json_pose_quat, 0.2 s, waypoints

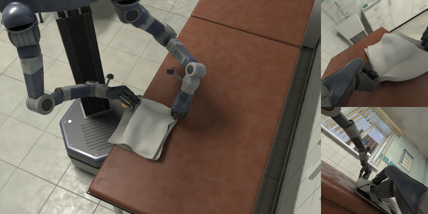R 266 161 739, 67 63 -40, 29 28 92, 0, tips 17 38 126, 23 53 126, 6 52 126, -13 47 122, -28 49 109. L 404 304 740, -9 -12 -99, -73 68 -1, 2, tips 14 -36 126, 22 -52 126, 4 -55 128, -13 -47 122, -28 -49 109. Camera 1214 -84 2073, -53 21 -82, 36 93 0
{"right": {"position": [0.266, 0.161, 0.739], "rotation": [0.217, 0.330, 0.769, 0.503], "gripper": 0.000, "thumb": [0.017, 0.038, 0.126], "index": [0.023, 0.053, 0.126], "middle": [0.006, 0.052, 0.126], "ring": [-0.013, 0.047, 0.122], "little": [-0.028, 0.049, 0.109]}, "left": {"position": [0.404, 0.304, 0.740], "rotation": [0.065, 0.399, -0.914, 0.035], "gripper": 0.002, "thumb": [0.014, -0.036, 0.126], "index": [0.022, -0.052, 0.126], "middle": [0.004, -0.055, 0.128], "ring": [-0.013, -0.047, 0.122], "little": [-0.028, -0.049, 0.109]}}

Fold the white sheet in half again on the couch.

{"right": {"position": [0.263, 0.163, 0.735], "rotation": [0.213, 0.326, 0.772, 0.503], "thumb": [0.019, 0.076, 0.106], "index": [0.019, 0.031, 0.116], "middle": [0.005, 0.040, 0.120]}, "left": {"position": [0.402, 0.309, 0.734], "rotation": [0.064, 0.400, -0.914, 0.028], "gripper": 0.000, "thumb": [0.019, -0.076, 0.106], "index": [0.019, -0.030, 0.115], "middle": [0.005, -0.040, 0.120], "little": [-0.028, -0.048, 0.109]}}
